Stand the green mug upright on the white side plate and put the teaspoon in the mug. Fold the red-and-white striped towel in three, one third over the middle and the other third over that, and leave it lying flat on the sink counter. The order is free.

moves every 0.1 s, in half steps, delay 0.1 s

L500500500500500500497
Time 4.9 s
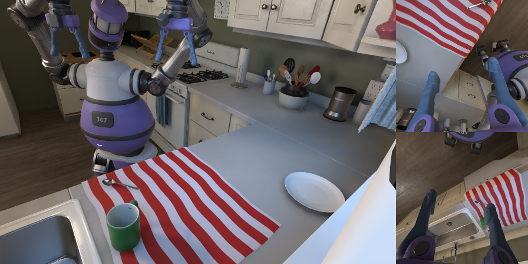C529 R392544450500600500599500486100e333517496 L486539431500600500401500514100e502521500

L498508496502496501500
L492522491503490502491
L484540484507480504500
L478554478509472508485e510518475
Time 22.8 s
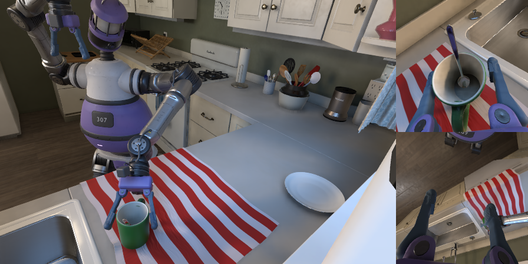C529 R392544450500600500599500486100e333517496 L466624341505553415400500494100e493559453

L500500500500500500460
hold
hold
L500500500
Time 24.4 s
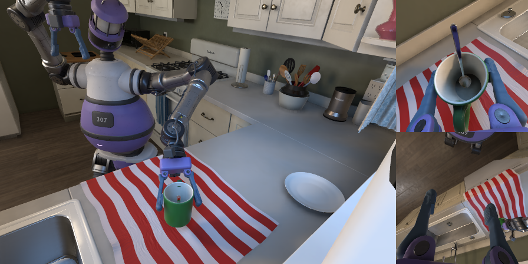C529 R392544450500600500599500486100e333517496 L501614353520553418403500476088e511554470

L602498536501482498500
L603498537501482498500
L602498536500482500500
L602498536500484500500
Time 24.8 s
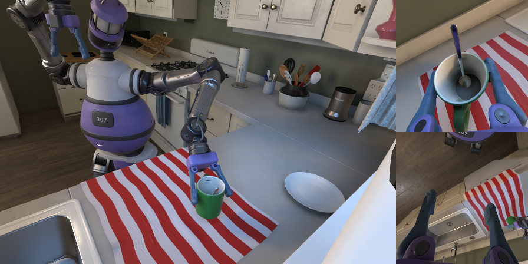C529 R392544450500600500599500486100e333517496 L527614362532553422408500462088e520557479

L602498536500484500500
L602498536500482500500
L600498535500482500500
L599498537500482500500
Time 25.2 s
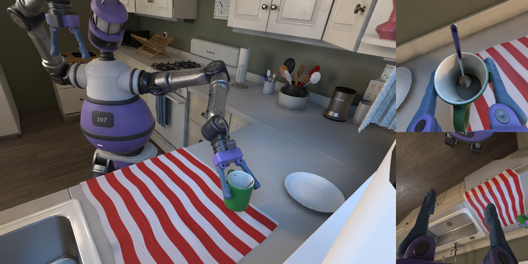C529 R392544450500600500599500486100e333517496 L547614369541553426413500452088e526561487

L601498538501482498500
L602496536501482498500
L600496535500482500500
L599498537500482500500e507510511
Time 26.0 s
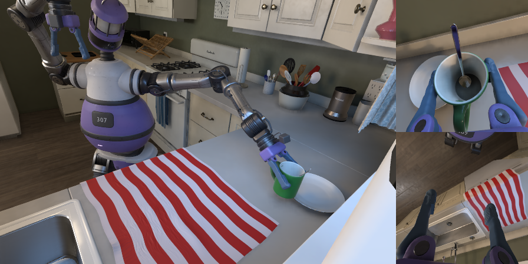C529 R392544450500600500599500486100e333517496 L594614387560554440429500429088e531567492

L600498535501482498500
L596500535498484499500
L575506527498488499500
L552512518
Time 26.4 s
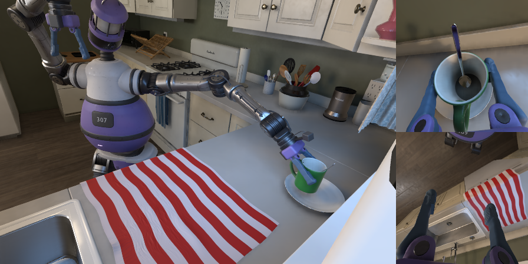C529 R392544450500600500599500486100e333517496 L613615394566553446437500423088e530572487

L526506508
L505500503500498500500
hold
hold
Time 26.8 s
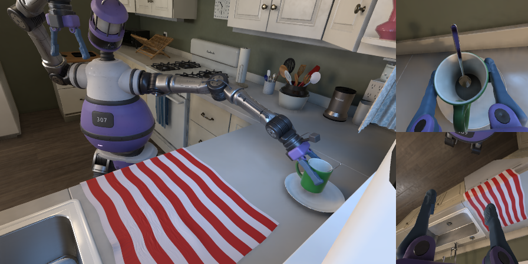C529 R392544450500600500599500486100e333517496 L615616394566553447438500422088e529573486

hold
hold
L506518494
L512534491
L509536492502500501500e482520464
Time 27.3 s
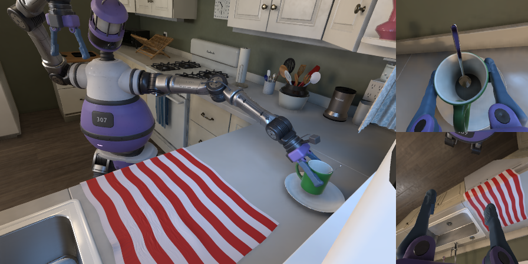C529 R392544450500600500599500486100e333517496 L616620393566553447437500422088e528577482

L504522498500500500512e486500473
L500504500e491496488
hold
L502504501
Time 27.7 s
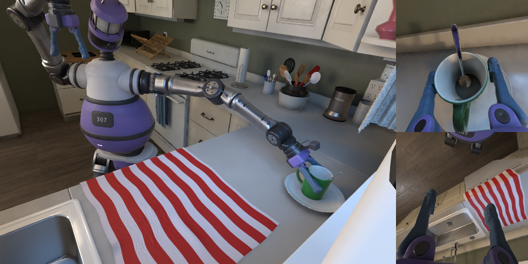C529 R392544450500600500599500486100e333517496 L617622393566553447437500422100e525577478

hold
hold
hold
hold
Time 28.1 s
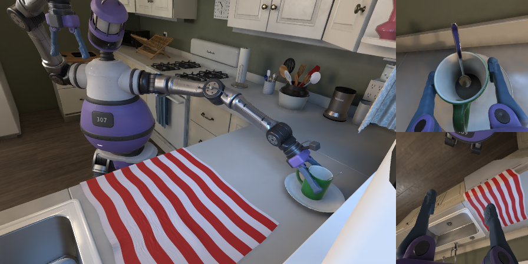C529 R392544450500600500599500486100e333517496 L617623393566553447437500422100e525577478

hold
hold
L488490509
L476480518
L466472527
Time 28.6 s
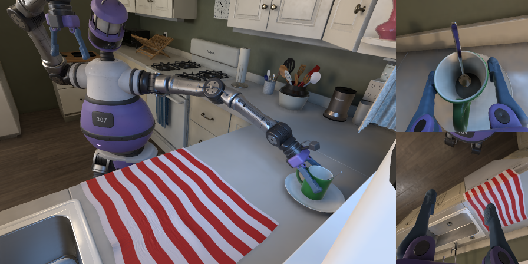C529 R392545449500600500599500486100e333517496 L615621394566553447437500422100e526570482

L461470531502500501500
L459470534502500501495e487420534
L445474535504502505500e485422538
L423482537512502511488e480422542
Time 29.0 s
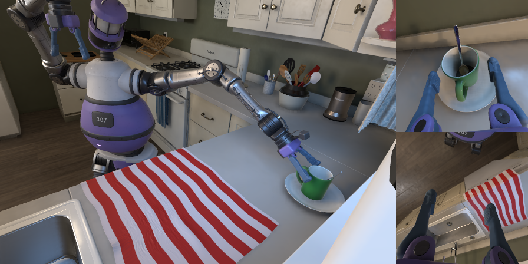C529 R392544450500600500599500486100e333517496 L604615402565554447436500423095e524552489

L410492536519504515500e484436544
L401506531523506520493e491456543
L399514527524508523500e496470539
L398514524525508524494
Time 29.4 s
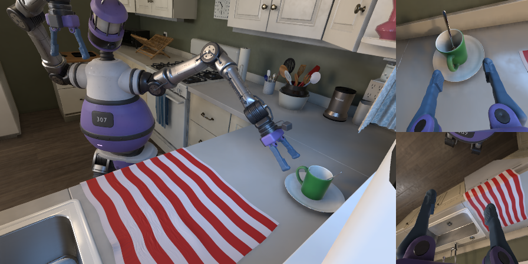C529 R392544450500600500599500486100e333517496 L586614408556568453434502425081e521541498

L396514523525508524500
L396512523525508524493
L396514523525508524500e495488513
L396514523525508524493e494490506
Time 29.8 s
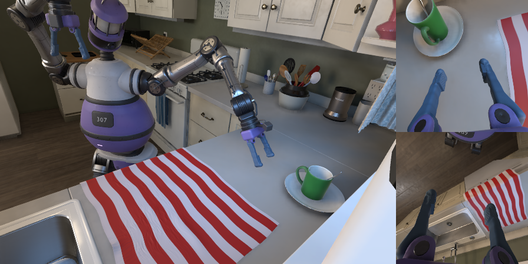C529 R392544450500600500599500486100e333517496 L564617414541584464430504429068e520537504

L396512523525508524500e495492504
L396510523524508526493e496494500
L395510525524508526500e496498495
L395512525525508524493e498500492
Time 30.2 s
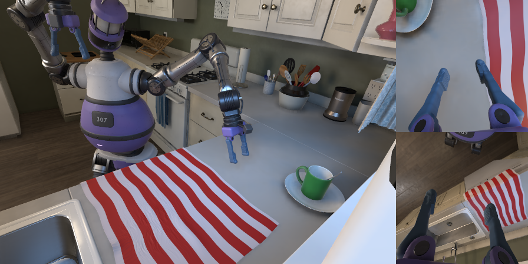C529 R392544450500600500599500486100e333517496 L542620419524595478425503433054e519535504

L395512525525508524500e498502487
L396512523524508526497e498504483
L412508521521508524500e498506483
L433506516516506516500
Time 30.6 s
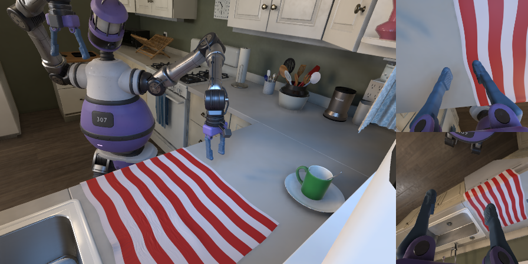C529 R392544450500600500599500486100e333517496 L521622425506600494422501438044e518535501

L460504509510504510500
L483502502
hold
hold
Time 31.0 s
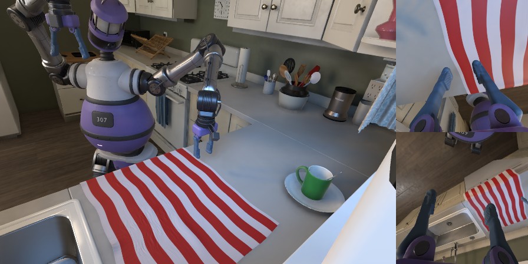C529 R392544450500600500599500486100e333517496 L513623427500600500420500440044e518536500

hold
R499502497
R500506488497498501500
R501514470492494502500
R499524451485488503500 L500500500
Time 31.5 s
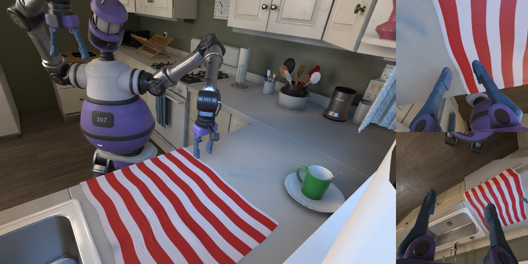C529 R392545448500600498599500487100e334517495 L513623427500600500420500440044e518536500

R496532431481484505500
R495538414474478508500e508514482
R494544399469472514500
R489546387465464521500
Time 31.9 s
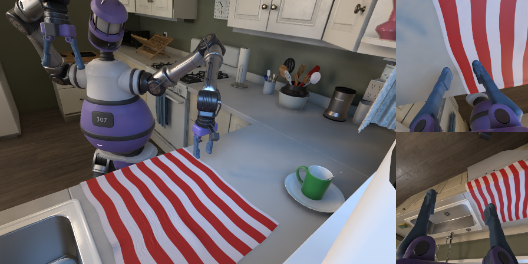C529 R391553431496598482600504501100e335521490 L513623427500600500420500440044e518536500

R486548376462456526500
R485548366459450534500
R489544367457442542500
R496540368457434551500
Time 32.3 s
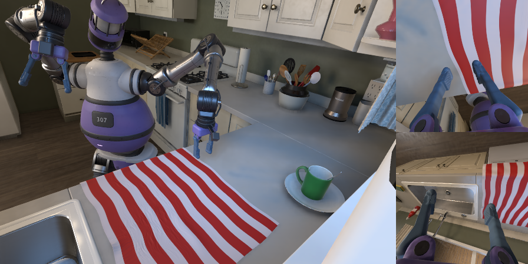C529 R389563404487587452590530530100e337529482 L513623427500600500420500440044e518536500

R506538374458430561500
R517536383460426569500
R534538397462420577500
R549540415465418584500
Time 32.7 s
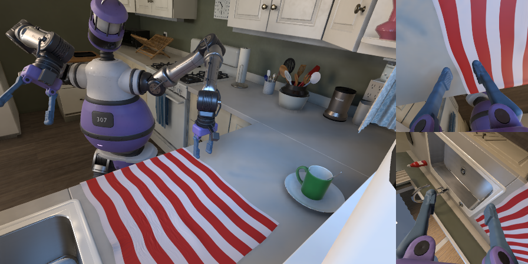C529 R391572377486561422540576552100e341538475 L513623427500600500420500440044e518536500

R564548433466418587500e514548471
R575556454468420588500e512550472
R584568475470420587500e512546475
R589574494471422585500e512544479
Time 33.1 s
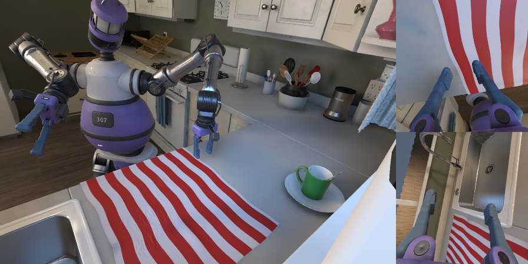C529 R408585364512535407448582524100e345548469 L513623427500600500420500440044e518536500

R589582510472426581500e513544482
R582586522475430576500e513542485
R572588532476434569500e510536487
R561582538479442560500e509534489
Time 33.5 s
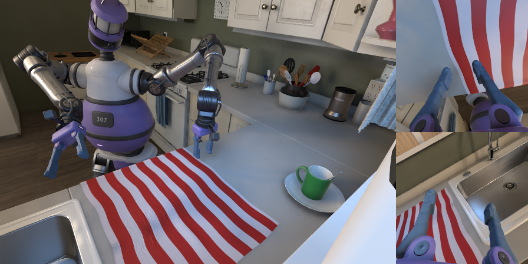C529 R424602367538533413413544478100e348557466 L513623427500600500420500440044e518536500

R550574538483450550500
R537564535486458540500
R527550529489468531500
R517536522493478519500
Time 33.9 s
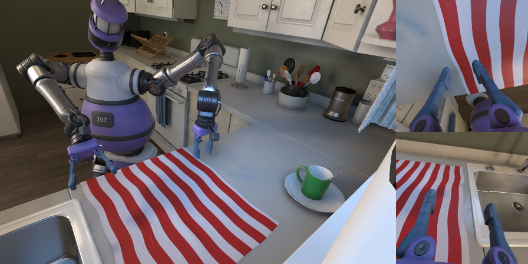C529 R434617375554539426418507444100e350562465 L513623427500600500420500440044e518536500

R509520512497488510500
hold
hold
R500500500500500500492
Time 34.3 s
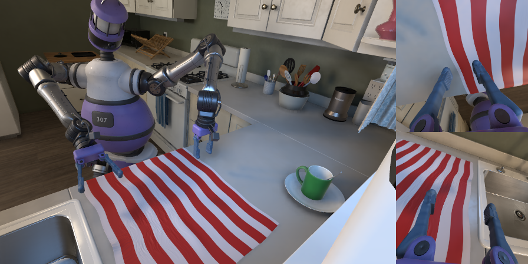C529 R436621377557541429422500437100e350563464 L513623427500600500420500440044e518536500

R502506497 L500506500
R505514491500500500472e503522495 L498514499
R511524485e507538492 L497524498
R513530482500500500473e513544494 L495530497
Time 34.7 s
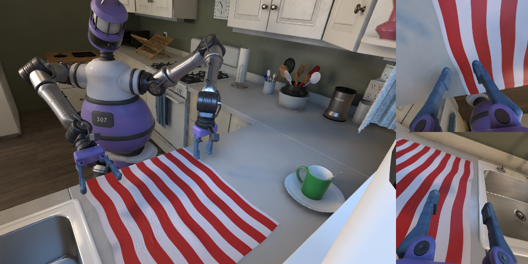C529 R437624376557541429422500437072e351568463 L513626426500600500420500440044e518537499

R514534480e515552495 L495534497
R512536479500500500486e506566494 L496536495
R511540485e500568496 L498540496
R505540491e500558496 L498542499
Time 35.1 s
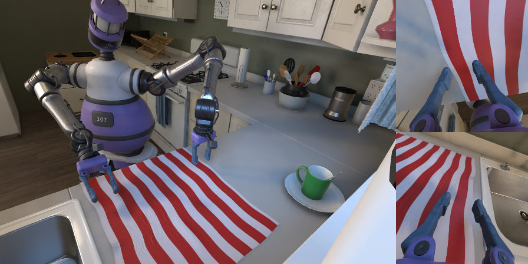C529 R440632372558541429422500437044e353581462 L512634426500600501420500440044e519540495

R503530495e498542499 L498532499
R501518498500500500495e496530500 L500520500500500500495
R500510500e497518498 L498510499
R502510501500500500490e499512497 L498510499500500500490
